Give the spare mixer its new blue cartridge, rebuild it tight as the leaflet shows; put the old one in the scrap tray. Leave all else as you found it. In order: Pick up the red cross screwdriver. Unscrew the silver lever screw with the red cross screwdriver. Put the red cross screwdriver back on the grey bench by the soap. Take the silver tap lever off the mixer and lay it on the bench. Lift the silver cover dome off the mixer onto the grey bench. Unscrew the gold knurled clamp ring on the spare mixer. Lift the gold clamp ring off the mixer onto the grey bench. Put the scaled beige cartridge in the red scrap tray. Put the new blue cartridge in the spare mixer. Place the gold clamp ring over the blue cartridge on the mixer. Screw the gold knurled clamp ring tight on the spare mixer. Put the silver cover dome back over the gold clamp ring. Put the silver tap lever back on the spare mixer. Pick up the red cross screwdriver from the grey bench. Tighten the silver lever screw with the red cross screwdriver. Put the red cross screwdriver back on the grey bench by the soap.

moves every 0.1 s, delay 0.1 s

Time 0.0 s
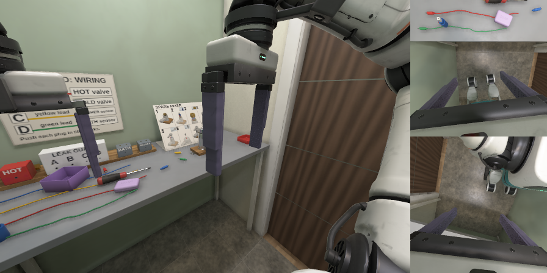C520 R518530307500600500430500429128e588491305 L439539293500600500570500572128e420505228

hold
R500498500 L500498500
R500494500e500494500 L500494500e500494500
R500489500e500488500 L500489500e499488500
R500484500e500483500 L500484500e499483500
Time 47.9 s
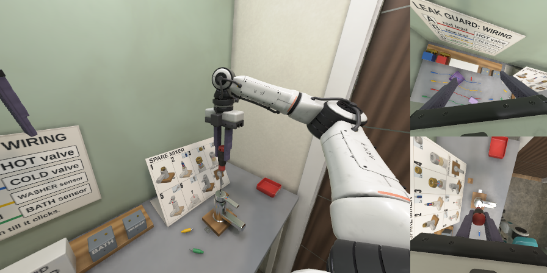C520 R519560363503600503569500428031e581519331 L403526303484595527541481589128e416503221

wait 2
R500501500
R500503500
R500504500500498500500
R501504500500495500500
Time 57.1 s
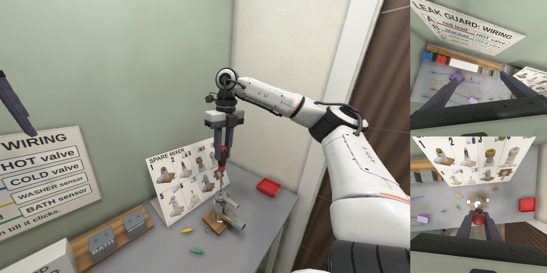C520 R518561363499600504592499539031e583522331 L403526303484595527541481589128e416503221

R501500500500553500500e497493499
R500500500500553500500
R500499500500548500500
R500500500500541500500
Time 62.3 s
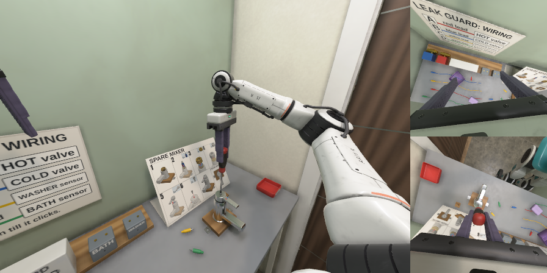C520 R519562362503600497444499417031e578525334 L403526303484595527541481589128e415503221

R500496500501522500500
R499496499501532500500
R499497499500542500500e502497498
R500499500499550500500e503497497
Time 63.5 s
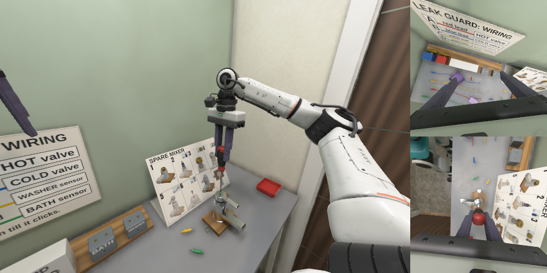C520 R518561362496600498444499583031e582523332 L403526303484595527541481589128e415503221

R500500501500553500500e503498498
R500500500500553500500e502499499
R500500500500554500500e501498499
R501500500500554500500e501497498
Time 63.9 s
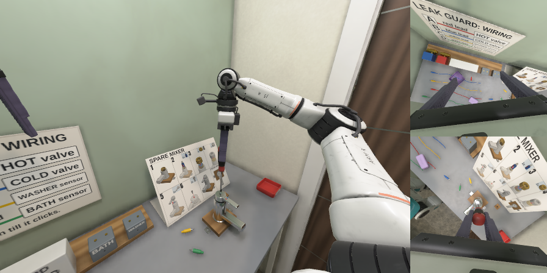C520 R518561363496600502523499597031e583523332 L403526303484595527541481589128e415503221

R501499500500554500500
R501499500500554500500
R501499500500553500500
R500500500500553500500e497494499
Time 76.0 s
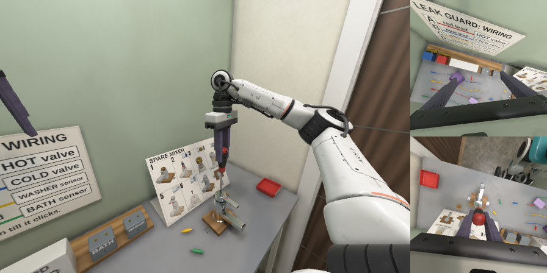C520 R519562362504600497440500420031e578524335 L403526303484595527541481589128e415503222

hold
hold
hold
R500505501e504499498
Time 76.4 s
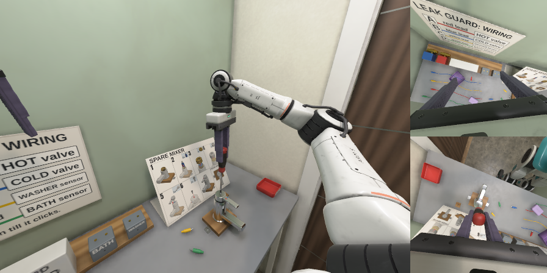C520 R519562362504600498444500417031e578524335 L403526303484595527541481589128e415503222

R500503501
R499501501499504501500
R499499501499511501500
R499498501500522501500
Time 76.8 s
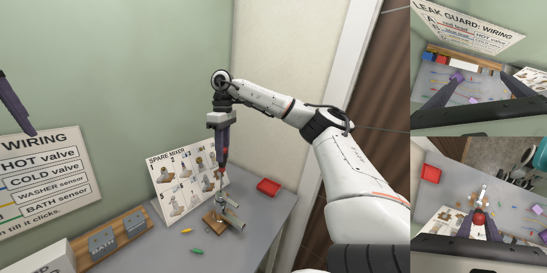C520 R519562362504600497440500420031e578523334 L403526303484595527541481589128e415503221

R499497500501532501500
R499497500501543501500
R499499500500550501500e504498498
R499500500499552500500e504497497
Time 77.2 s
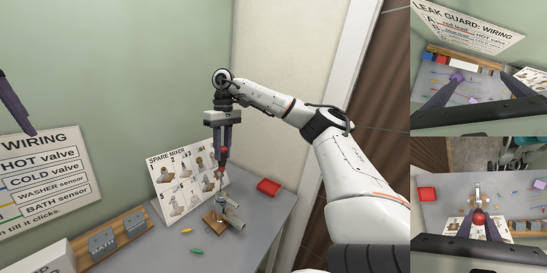C520 R518561362501600496407499464031e579523334 L403526303484595527541481589128e416503221

R500500500500553500500e503499498
R500500501500554500500e504500498
R499499501500554500500
R499500500500554500500
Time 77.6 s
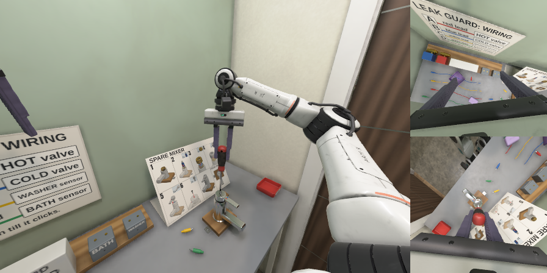C520 R518561362497600496410499544031e581523333 L403526303484595527541481589128e416503221

R500500500500554500500
R501500500500553500500e504499497
R500500500500553500500e504497497
R500499501500554500500e503497498
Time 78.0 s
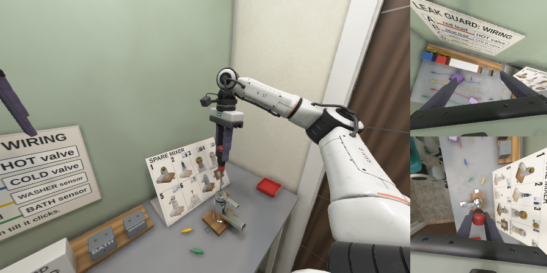C520 R518561362496600499462499592031e582523332 L403526303484595527541481589128e416503221

R500500501500554500500e502498499
R500500501500554500500e501498499
R501500501500554500500e500497498
R501499500500553500500e500496498
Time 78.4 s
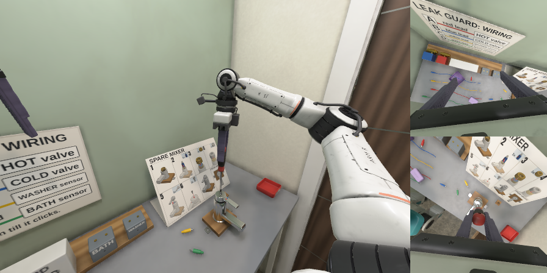C520 R518561363497600502543499590031e583522331 L403526303484595527541481589128e415503221

R500499500500553500500e499496499
R500499500500554500500e498495500
R500500500500554500500e498495499
R500500499500554500500e497495499
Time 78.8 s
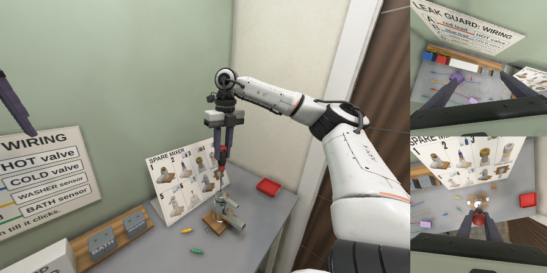C520 R518561364500600504598499520031e582520331 L403526303484595527541481589128e415503221

R501500499500553500500e497495499
R501500500500547500500
R500500500500540500500
R500500500500529499500
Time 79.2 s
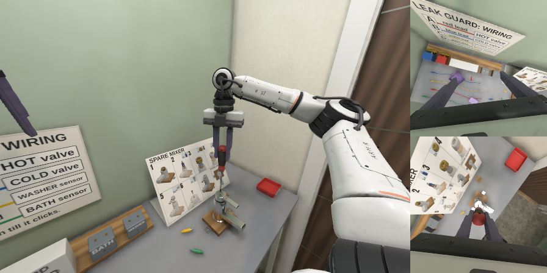C520 R519561363503600503585500447031e581518331 L403526303484595527541481589128e416503221

R500500500500518499500
R500500499500509500500
hold
R500500500
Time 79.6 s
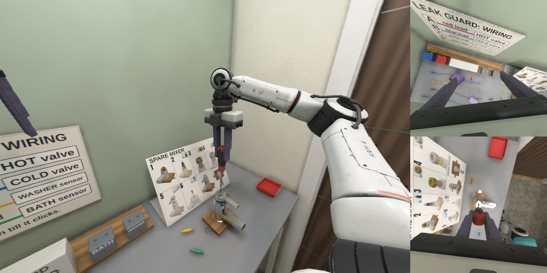C520 R519561363504600503570499428031e580517331 L403526303484595527541481589128e416503221

hold
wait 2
R500500500
R500501500
R500502500
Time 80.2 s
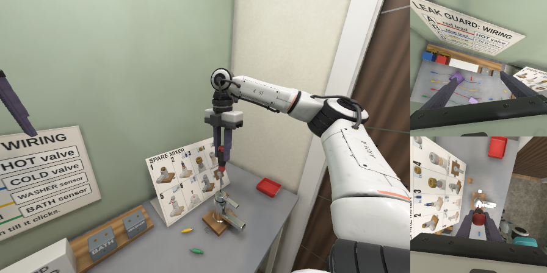C520 R519561363504600503570499428031e580517331 L403526303484595527541481589128e416503221

R500504500500499500500
R500505501500496501500
R500505501500492501500
R500505501500484501500
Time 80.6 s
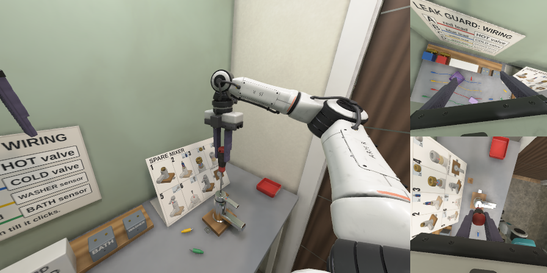C520 R519562363504600503574499433031e580518331 L403526303484595527541481589128e415503221

R499505501500476501500
R499505501500467501500e504503499
R500505501500459501500
R500505501500454501500
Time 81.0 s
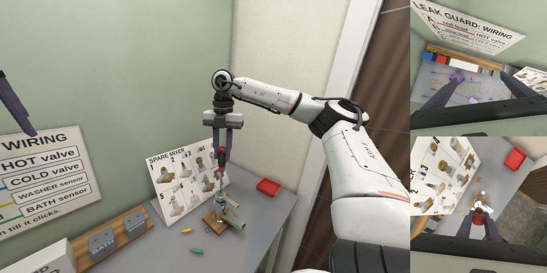C520 R518562363502600504597499475031e582519331 L403526303484595527541481589128e416503222

R499505501499451500500
R499505501499449500500
R500505500499448500500e505505500
R500505500500449501500e505504499
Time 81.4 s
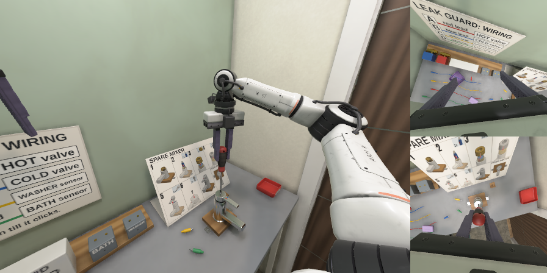C520 R518562363499600504587499550031e583521331 L403526303484595527541481589128e416503221

R500506501499449501500e504506500
R500506501499448500500e502506501
R500505500500449500500e501505501
R500505500500449500500e501505501
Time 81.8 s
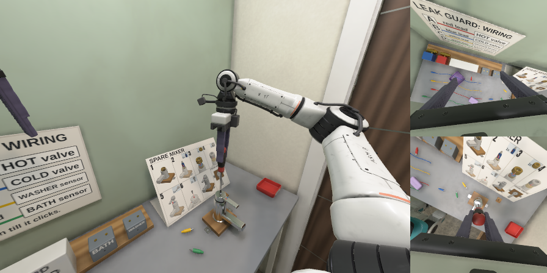C520 R518562363496600502536499593031e583522332 L403526303484595527541481589128e415503221

R500505501499448500500e500504502
R500505501499449500500e499503502
R500506501500449500500e499504501
R501505501500448500500e499504501
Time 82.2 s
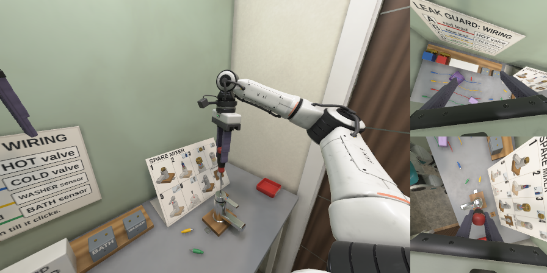C520 R517562363496600499460500592031e582523332 L403526303484595527541481589128e415503221

R501505501500449500500e499503502
R501505501500449500500e499502502
R501505501500449500500e499502501
R501505501500449500500e498502501
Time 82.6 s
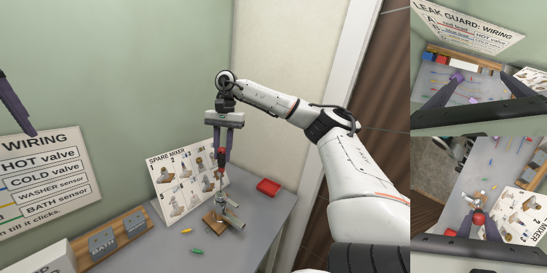C520 R518562362498600496407500536031e581523333 L403526303484595527541481589128e415503221

R501505501500448500500e498503502
R501505501500448500500e499503502
R500505502500450501500e499502501
R500505501500455501500e500503501
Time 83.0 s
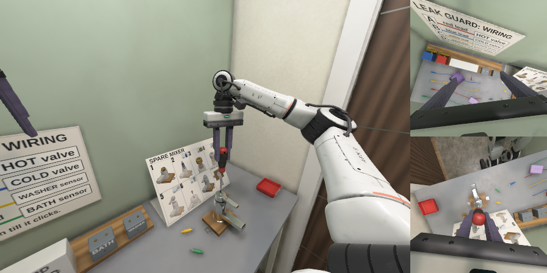C520 R519562362502600496412500452031e579523334 L403526303484595527541481589128e415503221

R500505501500461500500e501503501
R500506501500471501500e501503500
R500506501500482501500
R499506501500492501500
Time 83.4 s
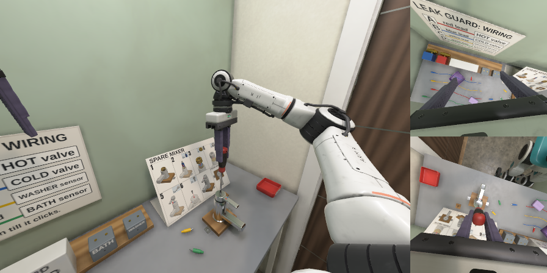C520 R519561362503600497440500420031e579523334 L403526303484595527541481589128e415503222

hold
R499506502500499501500
hold
hold
